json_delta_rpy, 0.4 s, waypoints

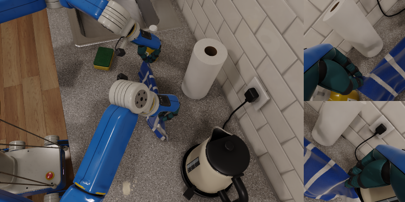R 668 -115 156, 1 1 -100, 100 8 1, 0, tips 16 41 126, 23 52 126, 3 48 126. L 669 112 143, 1 0 -100, -100 -3 -1, 0, tips 15 -41 123, 20 -55 126, 4 -52 123. Base. Camera 528 -405 829, 15 45 -88, 98 -20 7

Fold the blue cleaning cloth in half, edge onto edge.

{"right": {"position": {"x": -38.0, "y": -0.6, "z": -14.6}, "rotation": {"roll": -0.2, "pitch": 0.0, "yaw": 7.1}, "thumb": {"thumb_x": 2.7, "thumb_y": 29.7, "thumb_z": -12.1}, "index": {"index_x": -4.3, "index_y": -20.1, "index_z": -9.1}, "middle": {"middle_x": 2.0, "middle_y": -9.3, "middle_z": -4.5}}, "left": {"position": {"x": -37.8, "y": 0.4, "z": -14.6}, "thumb": {"thumb_x": 2.2, "thumb_y": -18.5, "thumb_z": -8.2}, "index": {"index_x": -0.5, "index_y": 15.7, "index_z": -6.7}, "middle": {"middle_x": 0.7, "middle_y": 3.5, "middle_z": -1.9}}, "base": {"forward": 0.0, "left": 0.2, "turn_left": 0.0}}
